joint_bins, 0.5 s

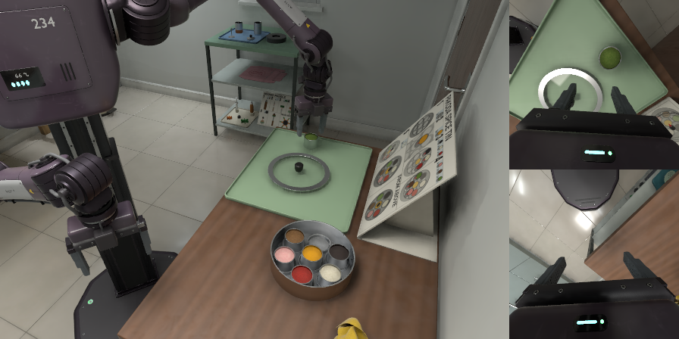R joints 6 -5 -41 106 2 -114 39, 374 36 133, 0 0 -100, 0 100 0, 110. L joints 56 119 -106 88 -44 18 53, 90 678 105, 0 -1 -100, 18 98 -1, 66. Torso joints 829. Base. Camera 883 113 689, -72 33 -61, 42 91 -1

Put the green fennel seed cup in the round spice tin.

128 128 128 128 128 128 128 255 130 120 98 93 151 152 111 154 128 128 128 128
